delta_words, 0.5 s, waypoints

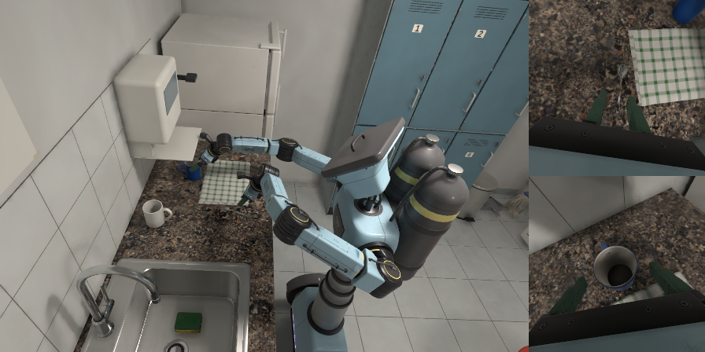R -255 963 1211, -66 72 20, 27 -2 96, 110. L -20 956 956, -45 88 14, 30 0 95, 35. Camera 1064, 5 65 76, 100 -8 0

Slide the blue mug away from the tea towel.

R left 26 down 37 away 7 tipaway 0 L left 13 down 29 away 22 tipaway 0
